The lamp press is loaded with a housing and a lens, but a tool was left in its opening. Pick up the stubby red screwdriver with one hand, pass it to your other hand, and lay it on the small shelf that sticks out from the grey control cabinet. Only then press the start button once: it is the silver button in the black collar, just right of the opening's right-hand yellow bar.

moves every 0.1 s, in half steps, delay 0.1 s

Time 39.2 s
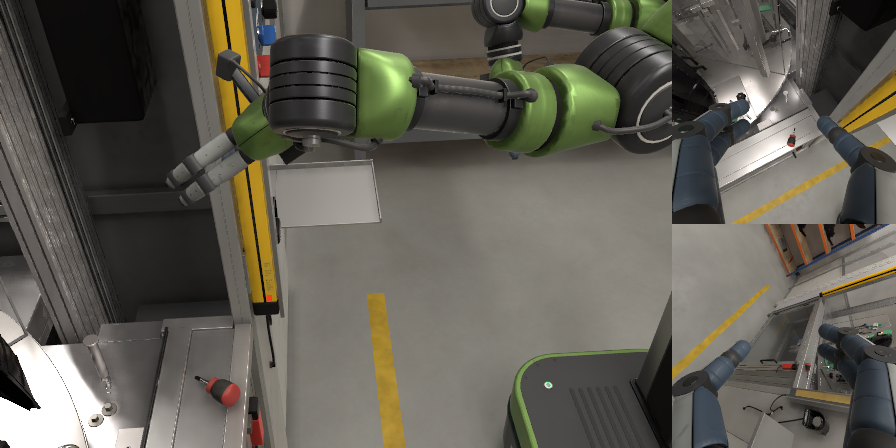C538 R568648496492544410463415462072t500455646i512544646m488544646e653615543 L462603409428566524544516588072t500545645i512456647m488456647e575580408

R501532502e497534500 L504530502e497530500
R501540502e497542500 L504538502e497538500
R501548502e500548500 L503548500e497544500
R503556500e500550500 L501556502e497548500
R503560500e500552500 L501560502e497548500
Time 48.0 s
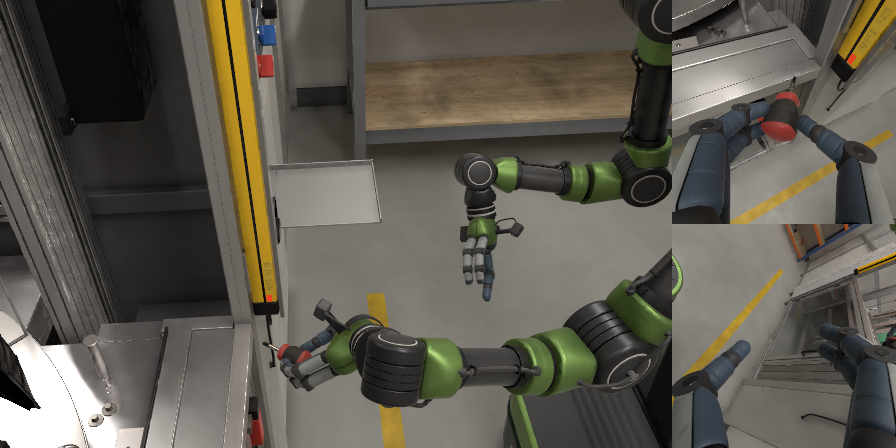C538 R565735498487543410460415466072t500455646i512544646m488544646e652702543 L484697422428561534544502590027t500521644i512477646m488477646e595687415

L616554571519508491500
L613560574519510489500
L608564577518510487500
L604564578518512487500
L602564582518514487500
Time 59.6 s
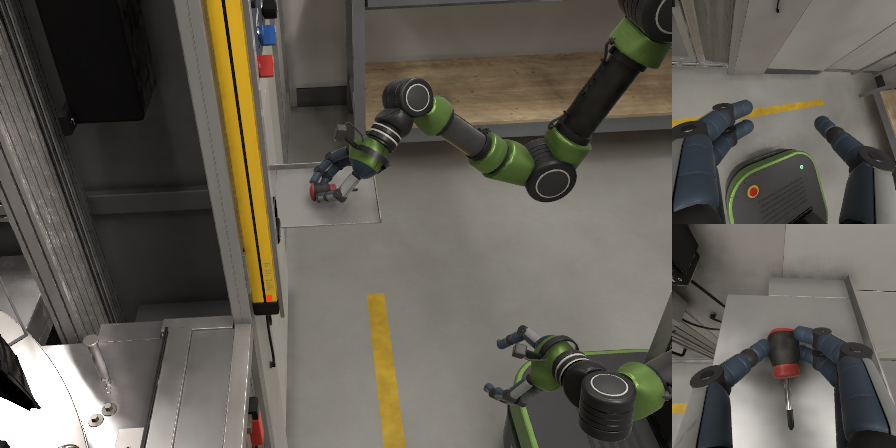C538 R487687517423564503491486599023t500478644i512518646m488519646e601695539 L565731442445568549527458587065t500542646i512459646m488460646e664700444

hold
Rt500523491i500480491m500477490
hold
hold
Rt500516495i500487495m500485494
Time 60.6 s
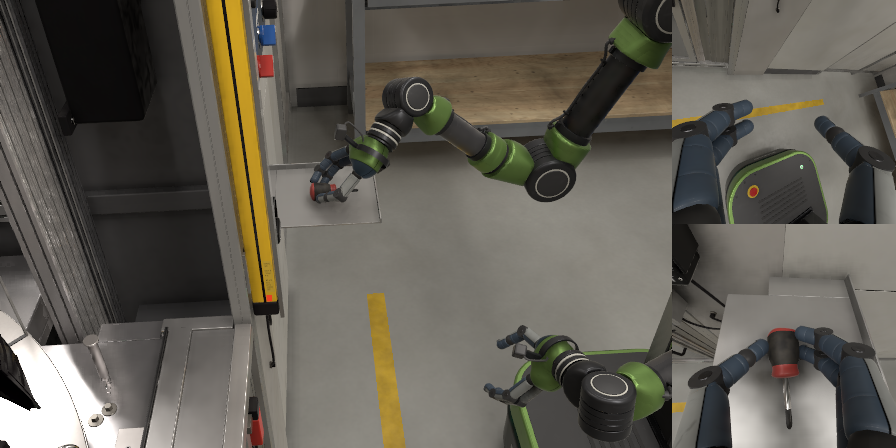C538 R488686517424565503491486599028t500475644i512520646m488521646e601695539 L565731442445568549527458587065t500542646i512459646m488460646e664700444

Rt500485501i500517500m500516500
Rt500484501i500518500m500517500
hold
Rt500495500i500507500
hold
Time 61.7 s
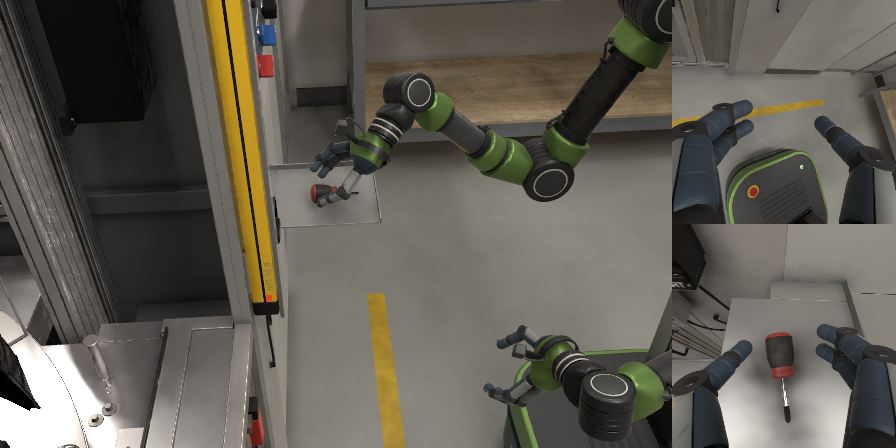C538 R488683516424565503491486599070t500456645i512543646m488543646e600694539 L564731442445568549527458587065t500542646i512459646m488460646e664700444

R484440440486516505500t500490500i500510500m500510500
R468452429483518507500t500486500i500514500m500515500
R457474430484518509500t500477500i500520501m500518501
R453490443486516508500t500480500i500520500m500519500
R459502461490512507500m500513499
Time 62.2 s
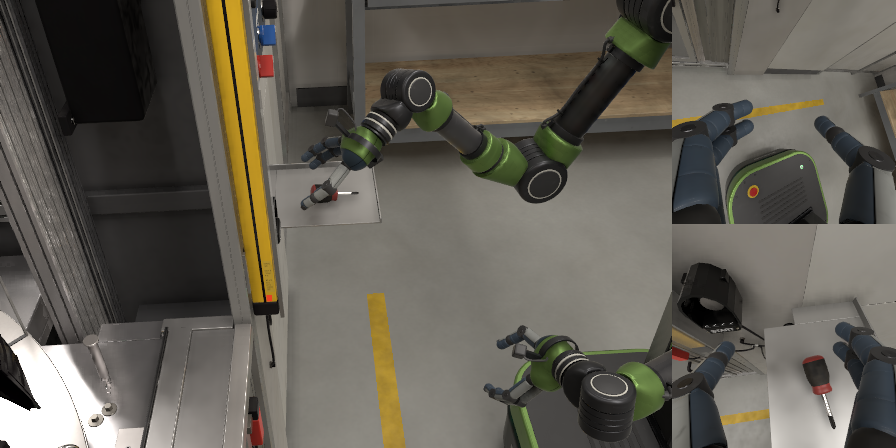C538 R482673503422562506504496600115t500433646i512565647m488564647e593691533 L564731442445568549527458587065t500542646i512459646m488460646e664700444

R467506479492508506500
R481506491
Rm500501500
hold
hold
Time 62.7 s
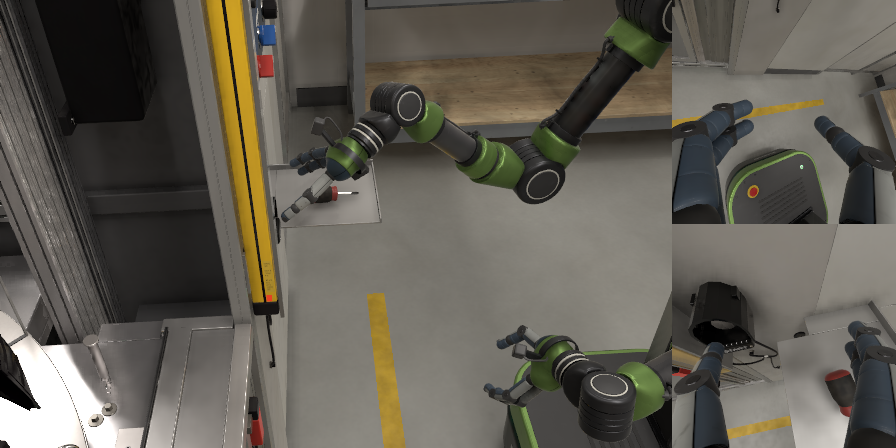C538 R476674499420560507508500600126t500425646i512574647m488574646e591689530 L565731442445568549527458587065t500542646i512459646m488460646e664700444

hold
R500500503
R497502502
R491504501
R490504503
R490502503
R490502503
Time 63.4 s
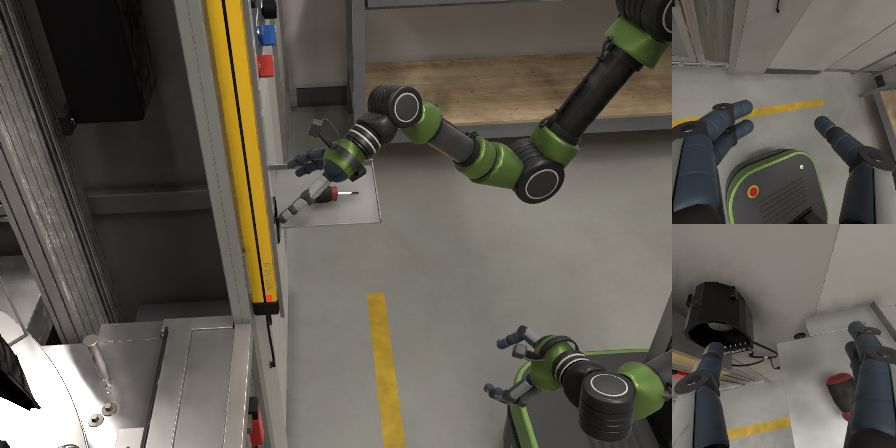C538 R475675499420560507508500600126t500425646i512574647m488574646e591689530 L565731442445568549527458587065t500542646i512459646m488460646e664700444

R490504503
R490504503
R490502503
R488500501
R487500499
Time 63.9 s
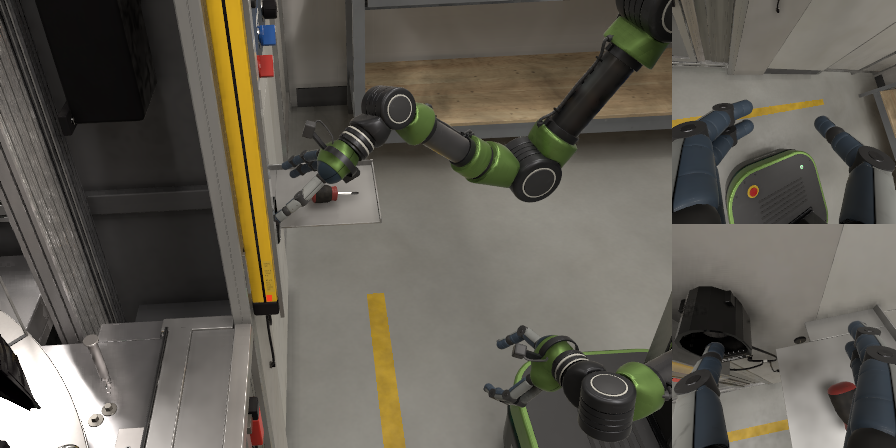C538 R472675499420560507508500600126t500425646i512574647m488574646e589688531 L564731442445568549527458587065t500542646i512459646m488460646e664700444

R487498499
R487498499
R487498499
R487498499
R487498499
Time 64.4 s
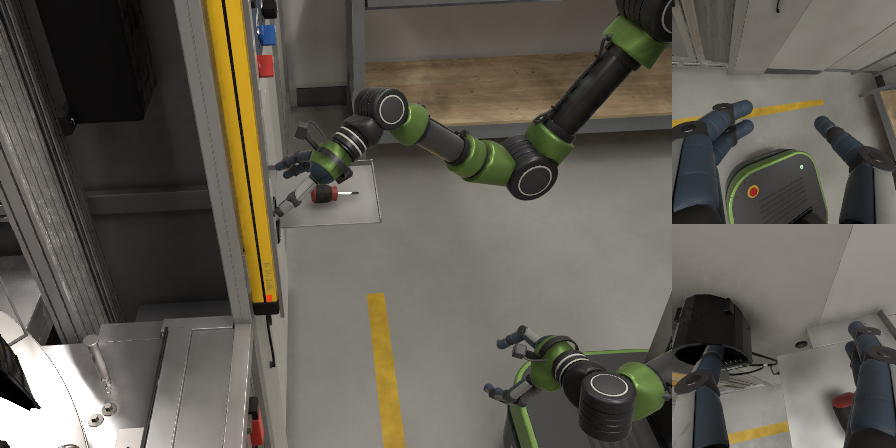C538 R469676499420560507508500600126t500425646i512574647m488574646e587686530 L565731442445568549527458587065t500542646i512459646m488460646e664700444

R486498501
R501498502500500500500
hold
R503498500500504500500
hold
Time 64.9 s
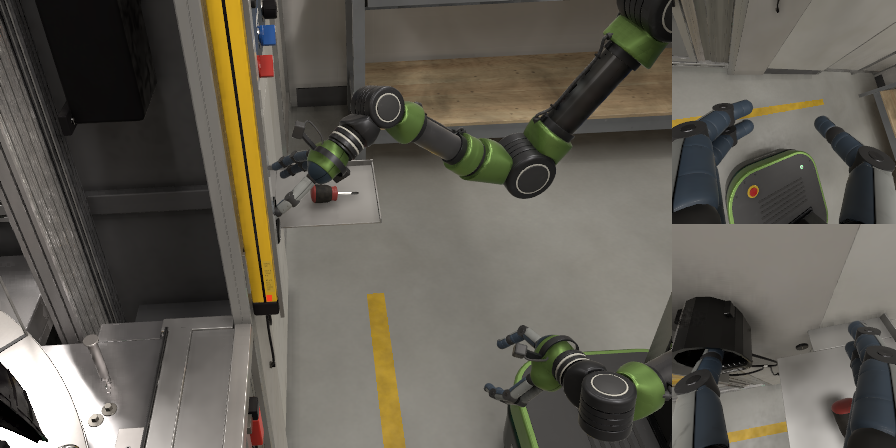C538 R468676499420560505506500600126t500425646i512574647m488574646e586686531 L565731442445568549527458587065t500542646i512459646m488460646e664700444

hold
hold
R518494501
R541490502t500500499
R570482504
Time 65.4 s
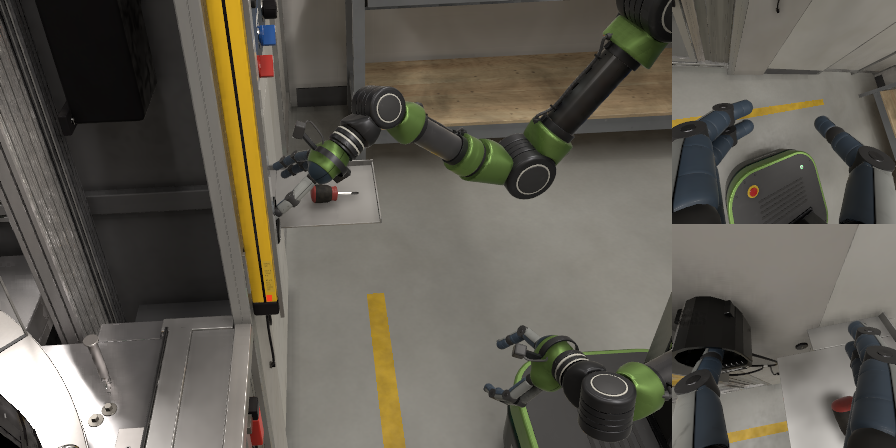C538 R469675499421560506507500600126t500425646i512574647m488574646e587686530 L564731442445568549527458587065t500542646i512459646m488460646e664700444

R590474504
R604466506t500499500
R606460507500502500500t500500501
R604460506
R595460505
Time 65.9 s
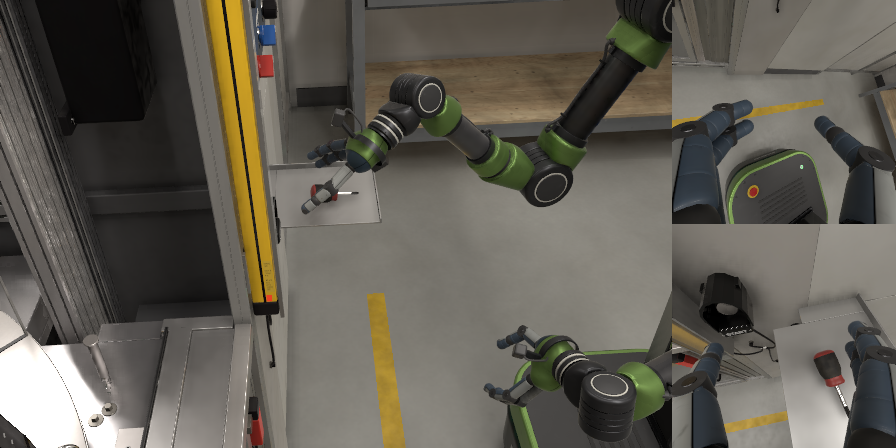C538 R487670500420560506508500600126t500424645i512574647m488574647e597692531 L565731442445568549527458587065t500542646i512459646m488460646e664700444

R577466503
R558474505
R534484502
hold
hold
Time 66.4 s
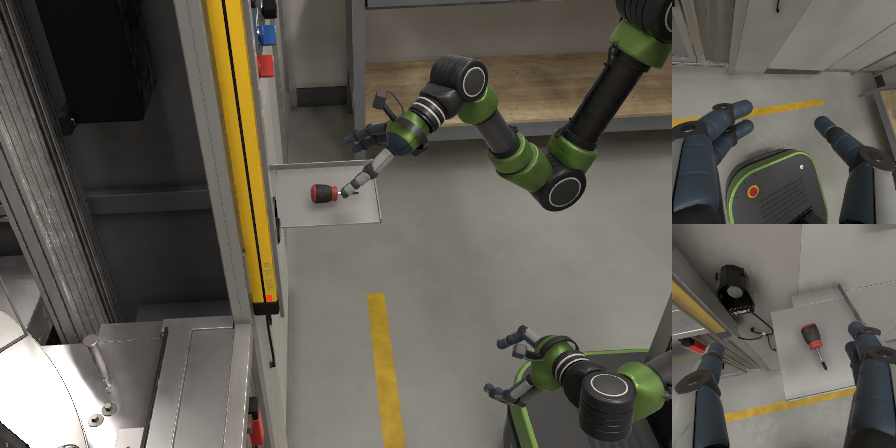C538 R503663501420560507509500600126t500425646i512574647m488574647e603695531 L565731442445568549527458587065t500542646i512459646m488460646e664700444

hold
hold
hold
hold
hold
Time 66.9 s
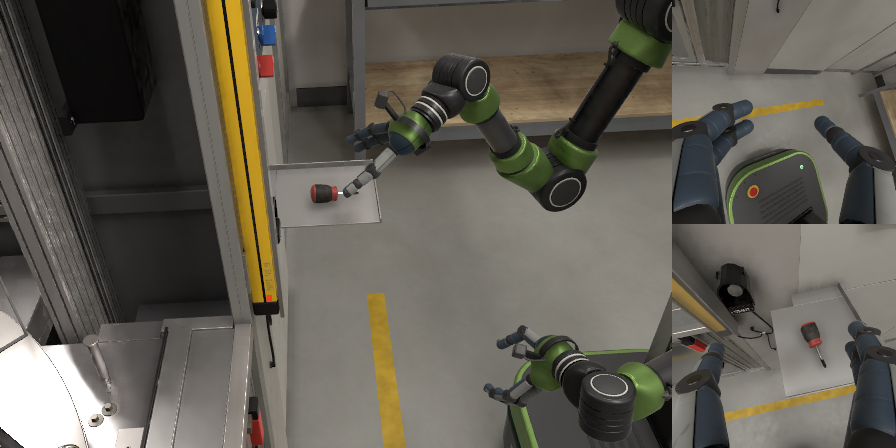C538 R503663501421560507509500600126t500425646i512574647m488574647e603695531 L564731442445568549527458587065t500542646i512459646m488460646e664700444

hold
hold
hold
hold
hold
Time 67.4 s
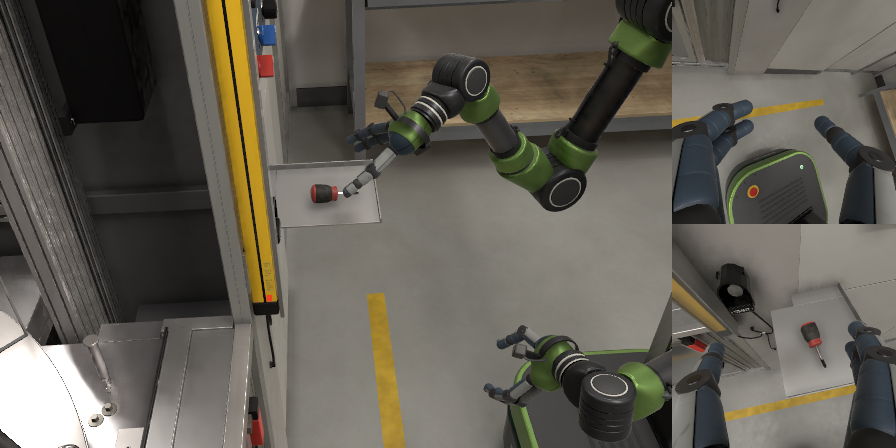C538 R503663501421560507509500600126t500425646i512574647m488574647e603695531 L565731442445568549527458587065t500542646i512459646m488460646e664700444

hold
hold
hold
hold
hold
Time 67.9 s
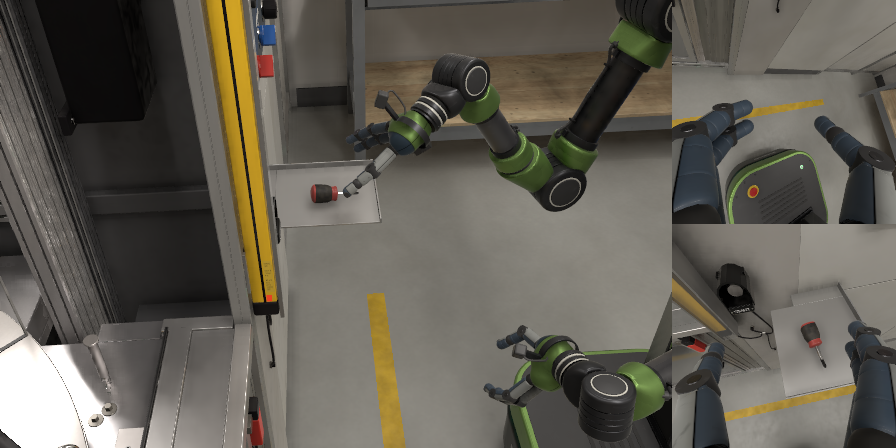C538 R503663501421560507509500600126t500425646i512574647m488574647e603695531 L565731442445568549527458587065t500542646i512459646m488460646e664700444

done
